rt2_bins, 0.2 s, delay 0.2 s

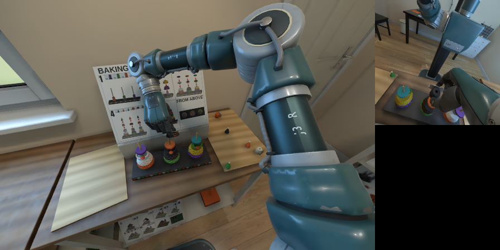R 449 -43 964, -4 -27 -96, -99 14 0, 13, tips 15 27 125, 15 68 126, 7 44 67, -10 42 59, -22 41 54. Base. Head -14 43. Camera 134 -22 1281, 71 -18 -69, -25 -97 0

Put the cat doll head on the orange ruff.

0 128 128 126 128 128 128 255 128 128 128 128 128 128 128 128 128 128 128 128 128 128 128 128 128 128 128 128
